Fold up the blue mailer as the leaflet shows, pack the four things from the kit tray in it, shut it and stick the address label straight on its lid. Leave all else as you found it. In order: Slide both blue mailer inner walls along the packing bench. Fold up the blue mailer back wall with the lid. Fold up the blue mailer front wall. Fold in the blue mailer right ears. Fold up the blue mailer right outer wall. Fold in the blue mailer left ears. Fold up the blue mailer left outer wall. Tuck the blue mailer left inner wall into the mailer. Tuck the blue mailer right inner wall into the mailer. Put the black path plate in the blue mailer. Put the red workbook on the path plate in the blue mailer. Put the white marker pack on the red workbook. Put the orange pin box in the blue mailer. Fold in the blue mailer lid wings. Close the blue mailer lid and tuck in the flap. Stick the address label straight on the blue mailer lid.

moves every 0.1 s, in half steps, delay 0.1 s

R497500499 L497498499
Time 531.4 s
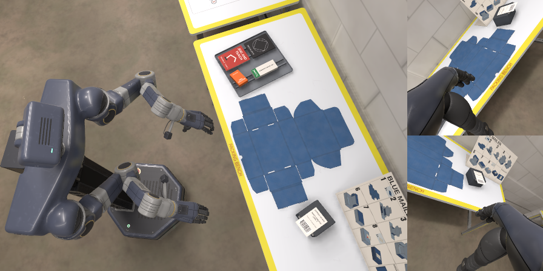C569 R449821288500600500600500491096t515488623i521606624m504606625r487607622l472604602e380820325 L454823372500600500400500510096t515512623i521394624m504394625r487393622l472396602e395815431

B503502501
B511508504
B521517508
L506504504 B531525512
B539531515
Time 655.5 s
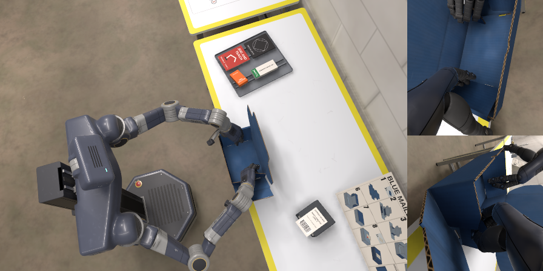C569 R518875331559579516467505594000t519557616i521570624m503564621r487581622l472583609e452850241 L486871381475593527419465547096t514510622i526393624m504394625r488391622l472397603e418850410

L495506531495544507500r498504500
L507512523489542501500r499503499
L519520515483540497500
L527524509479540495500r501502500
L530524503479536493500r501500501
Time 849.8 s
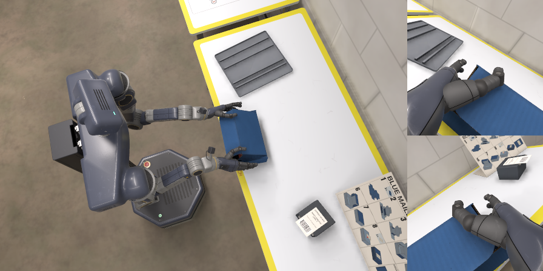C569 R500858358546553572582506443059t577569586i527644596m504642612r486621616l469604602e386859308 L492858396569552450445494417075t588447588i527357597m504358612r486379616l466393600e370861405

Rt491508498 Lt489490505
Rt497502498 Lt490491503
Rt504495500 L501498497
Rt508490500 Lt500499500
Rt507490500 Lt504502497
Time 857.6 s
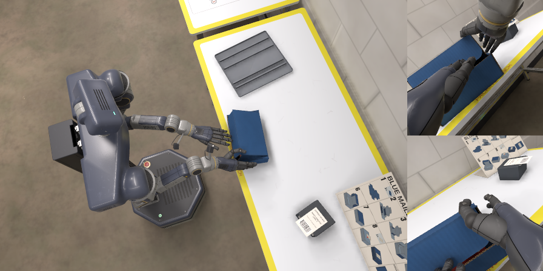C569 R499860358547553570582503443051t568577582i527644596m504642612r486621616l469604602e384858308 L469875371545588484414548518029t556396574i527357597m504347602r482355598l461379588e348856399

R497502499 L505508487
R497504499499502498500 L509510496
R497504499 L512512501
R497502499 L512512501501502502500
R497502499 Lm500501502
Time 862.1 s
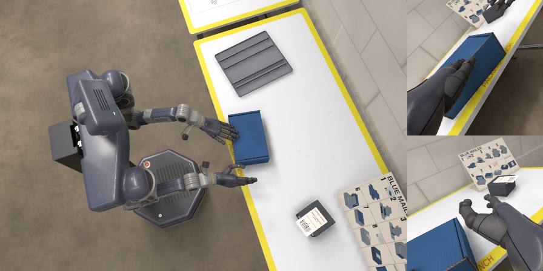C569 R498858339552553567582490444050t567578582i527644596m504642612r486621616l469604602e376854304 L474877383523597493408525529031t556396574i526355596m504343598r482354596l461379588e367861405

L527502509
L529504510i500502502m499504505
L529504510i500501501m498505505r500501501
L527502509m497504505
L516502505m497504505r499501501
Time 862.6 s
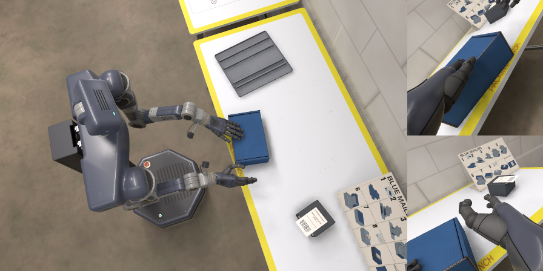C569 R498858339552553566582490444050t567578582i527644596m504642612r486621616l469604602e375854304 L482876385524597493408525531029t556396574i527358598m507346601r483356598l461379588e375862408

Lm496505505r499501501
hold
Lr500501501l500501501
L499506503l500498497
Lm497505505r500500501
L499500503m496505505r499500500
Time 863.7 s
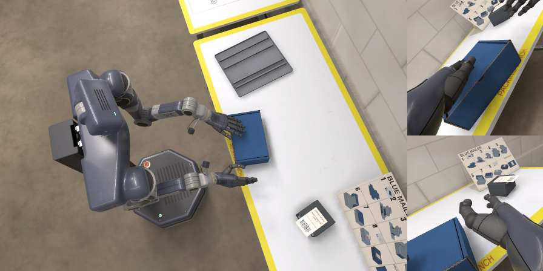C569 R498858339552553566582490444050t567578582i527644596m504642612r486621616l469604602e376854304 L482866388522597493407523530028t556396574i527356597m501350606r482356598l461379588e381862409

L480472572i500501500
L479478575
L479478575i500501500m500500499
L479478575i501496494m500500499
L481480570m500501500
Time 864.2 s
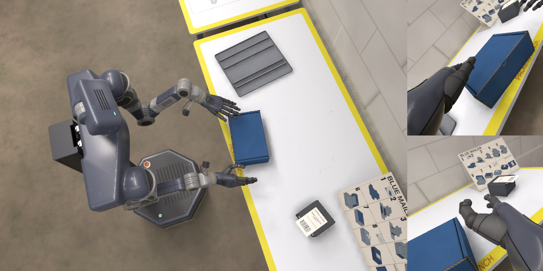C569 R498858339552553566582490444050t567578582i527644596m504642612r486621616l469604602e375854304 L476858408522597493408523530026t556396574i526362603m504348604r483355597l461380588e383861410

L487488542m500501500
L495496513m500496495
Li500497496
Li500501500
Rt502488511i497483516m500474512r501476506l502493504 Li500497496
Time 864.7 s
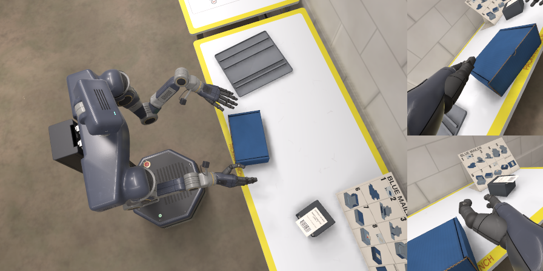C569 R498858339552553566582490444050t567578582i527644596m504642612r486621616l469604602e375854304 L474855418522597493407523530026t556396574i527360601m504350607r483355597l461380588e385861412

Rt492458533i494459528m500465513r501482506l503495503
Rt458421541i495467523m500475509r501492503l502502499
Rt451431528i497483510m500487502
Rt457458508i499493503
Rt482480496i500497501
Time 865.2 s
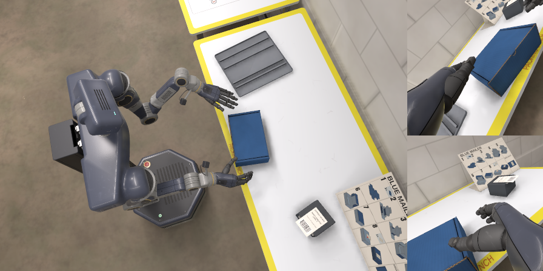C569 R498858339552553566582490444086t536508626i521608623m504609625r487606621l471603603e375854304 L474855417522597493407523530026t556396574i526359601m504350606r483355597l461380588e385861412

Rt494489498 Li500501500
Rt497494498l501500500 Li500497496
Rl501501500
hold
Rl500500501
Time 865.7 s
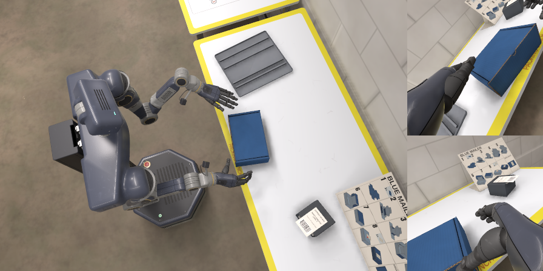C569 R498858339552553566582490444096t515488623i521605624m504606625r487607621l472605602e375854304 L474855417522597493407523530026t556396574i526360601m504350606r483355597l461380588e385861412

R499498498e504510500 L497498499i500501500e504506509
Re507518501 Li501497496e511514513
Re507524501 Le517518512
Re509528500 Le520520513
Rl500502499e513534500 L499496498e523522515
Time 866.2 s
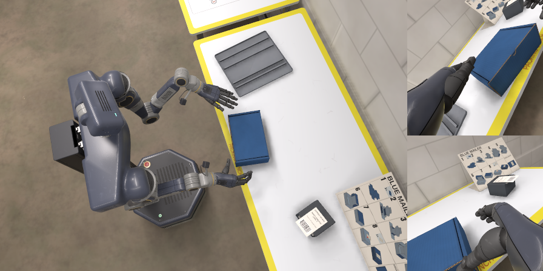C569 R498858339552553566582490444096t515488623i521605624m504606625r487607621l472603603e376858304 L474855418522597493407523530026t556396574i527360601m504350606r483355597l461380588e387864414

Re516540501 Li500497496e527526518
Re520544499 Li500501500e529528519
Re524548499 Li500497496e532528520
Re527550500 Le535528521
Re531552500 Le535526521
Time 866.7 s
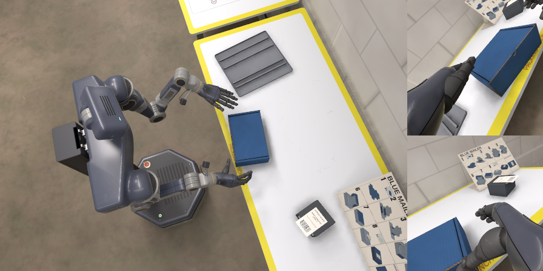C569 R498858339552553566582490444096t515488623i521605624m504606625r487607621l472605602e381869304 L474855417522597493407523530025t556396574i526361602m504350606r483355597l461379588e394871419

Ri500499501e534552501 Le535524521
Re537550502 Li500501500e535524521
Ri500501500e540550500 Li500497496e535522521
Ri500501500e545550500 Le535520521
Re547550501 L497500499e536518518
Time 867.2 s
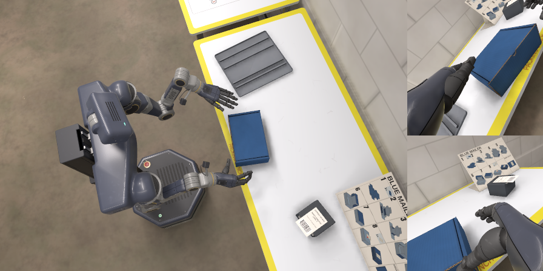C569 R498858339552553566582490444096t515488623i521605624m504606625r487607621l472605602e390883304 L474855417522597493407523530025t556396574i526361602m504350606r483355597l461379588e404878424

Re547544499 Le532516515
Re542536499 Li500501500e527512514
Re534528501 Li501498497e521508512
Re528522502 Li501497496e516508510
Re521516501
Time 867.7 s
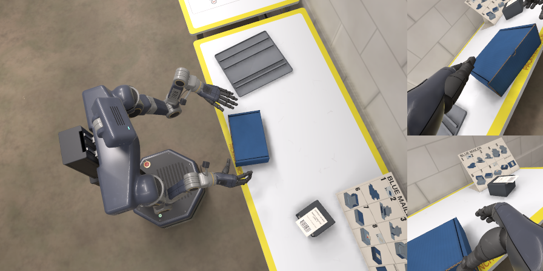C569 R498858339552553566582490444096t515488623i521606624m504606625r487607621l472605602e402894304 L474855417522597493407523530025t556396574i526361602m504350606r483355597l460379588e412882428

R498502501 L500502500
hold
R497500499 L497500499
Li500497496
hold
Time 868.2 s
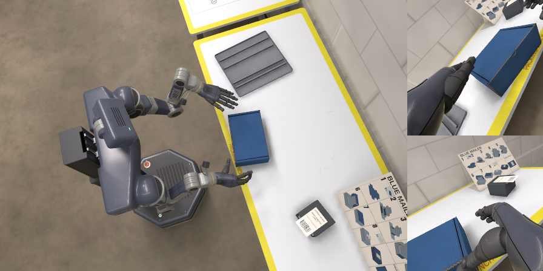C569 R498858339552553566582490444096t515488623i521606624m504606625r487607621l472605602e404896304 L474855417522597493407523530026t556396574i527360601m504350606r483355597l460379588e413882429

hold
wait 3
R495480453t500509502i500490502m500493501r500493500l500496502
R498462410496498497500t500515502i500484502m500487501r500487500l500491505e536504505
R514468397488492488500i500486500m500487500r500488500e538504501
R535484398479486479500i500491499m500489500r500488500l500494503e529502499
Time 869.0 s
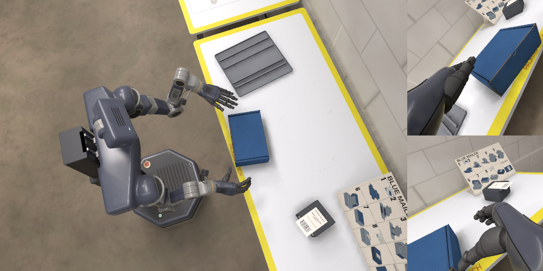C569 R498853327552554566583487445082t515498624i521593626m504596626r487597621l472598605e407896305 L474855418522597493407523530026t556396574i526360601m504350606r483355597l460379588e413882429

R553498405472482471500t500504500i500491500m500488500r500487500l501491503e524500495
R563508411467480465500t500500498i500488500m500488500r500488500l500489502
R565514410464478464500t499502498i500488500m500488500r500488500l500490501
R566514412464478464500t499508499i500494500m500489500r500490500l500488500
R567514414466480463500t500511500i500495500m500495500r500495500l500494500
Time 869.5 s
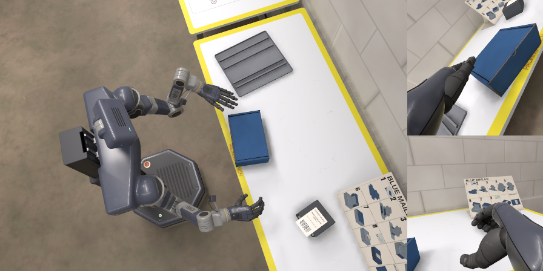C569 R515854300556557560582450471056t515506625i521576625m504578625r487578621l472583609e417896302 L474855417522597493407523530026t556396574i526360601m504350606r483355597l460379588e414882429

R567514414466480463500t500511500m500496500r500497500l500494500
R567514414464480464500t500501500i500499500m500499500l500497500
R567514414465480466500t501508499i500494499m500496499
R566514416465480466500t500503500i500499500m500499500
R566518421466480468500t500505500
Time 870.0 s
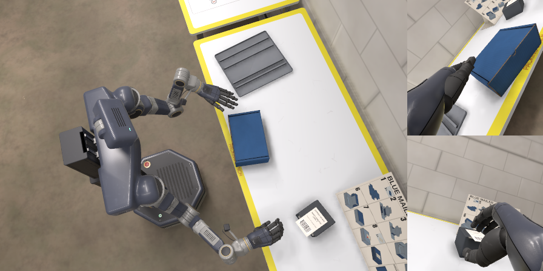C569 R536859273564555554559420512036t515519624i521570625m504571625r487573621l472575609e439887285 L474855417522597493407523530026t556396574i526360601m504350606r483355597l460379588e414882429

R571530441471484472500t500508499i500498500m500499500
R575542467476488478500t500502500i500501500m500501500
R550532489485494487500
R515512499
hold
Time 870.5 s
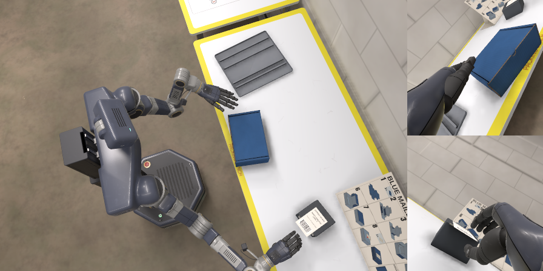C569 R552866264568552551542415531035t515522624i521572625m504572625r487573621l472575609e451875276 L474855417522597493407523530026t556396574i526360601m504350606r483355597l460379588e414883429

hold
R499500503500500500500
R499500503
R505500506
R520504517
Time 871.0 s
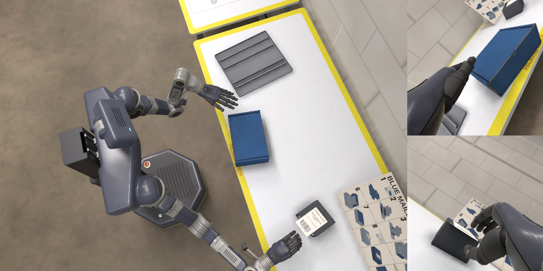C569 R552866264568553551542415531036t515522624i521572625m504572625r487573621l472575609e451875276 L474855417522597493407523530026t556396574i526360601m504350606r483355597l460379588e414882429

R532506524
R535506525
R535504525
R535504525
R528502520500502500500
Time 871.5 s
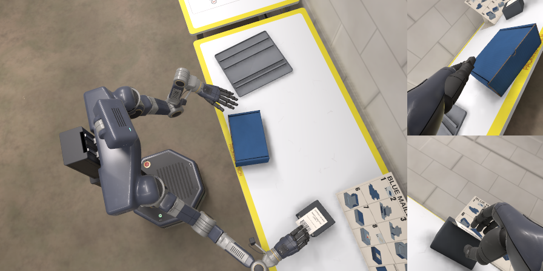C569 R561868270568553551542415531036t515522624i521572625m504572625r487573621l472575609e455872277 L474855417522597493407523530026t556396574i526360601m504350606r483355597l460379588e414882429

hold
R499498503
hold
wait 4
R496496502
hold
